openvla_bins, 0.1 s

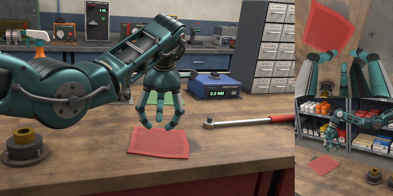R 29 62 682, -6 94 34, -7 33 -94, 39, tips 0 -28 152, 24 14 152, -24 14 152. Camera 1288, 6 -94 -33

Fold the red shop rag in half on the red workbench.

128 133 130 128 128 128 67 128 128 128 128 128 128 128 128 128
